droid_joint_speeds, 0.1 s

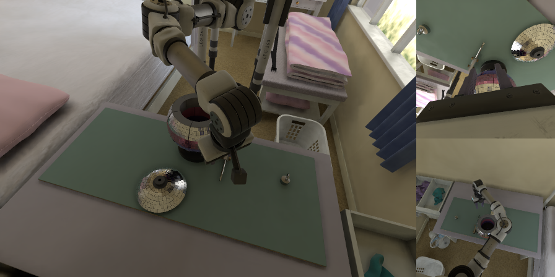R joints 30 97 -93 78 -72 102 7, 772 81 190, -29 -5 -95, 64 -75 -15, 41. Torso joints 645. Base. Camera 1069 97 604, -63 -12 -76, -26 96 7

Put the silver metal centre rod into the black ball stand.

[-0.20, -0.12, -0.16, -0.38, 0.12, 0.11, 0.46, 0.64, 0.000, 0.000, 0.000, 0.00]
